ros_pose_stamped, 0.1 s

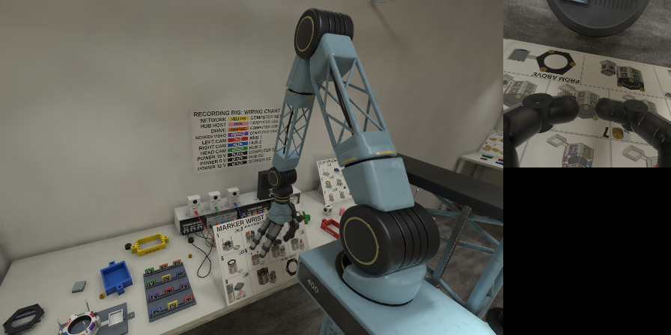R 3 -395 992, -2 15 -99, 99 13 0, 14, tips 0 -20 158, 30 125 157, 0 18 160, -30 125 157. Base. Camera 500 222 1636, -44 -81 -39, -88 46 5
pose: {position: {x: 0.0030, y: -0.3954, z: 0.9919}, orientation: {x: -0.659, y: -0.748, z: -0.049, w: 0.057}}
gripper: {position: 0.0142}
thumb: {thumb_x: 0.0000, thumb_y: -0.0197, thumb_z: 0.1578}
index: {index_x: 0.0303, index_y: 0.1246, index_z: 0.1569}
middle: {middle_x: 0.0000, middle_y: 0.0178, middle_z: 0.1602}
ring: {ring_x: -0.0303, ring_y: 0.1248, ring_z: 0.1569}
base: {forward: 0.0000, left: 0.0000, turn_left: 0.000}

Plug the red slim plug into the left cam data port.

pose: {position: {x: 0.0000, y: -0.3759, z: 0.9458}, orientation: {x: -0.655, y: -0.751, z: -0.055, w: 0.065}}
gripper: {position: 0.0143}
thumb: {thumb_x: 0.0000, thumb_y: -0.0196, thumb_z: 0.1579}
index: {index_x: 0.0303, index_y: 0.1246, index_z: 0.1570}
middle: {middle_x: 0.0000, middle_y: 0.0177, middle_z: 0.1603}
ring: {ring_x: -0.0303, ring_y: 0.1251, ring_z: 0.1564}
base: {forward: 0.0001, left: 0.0000, turn_left: 0.000}
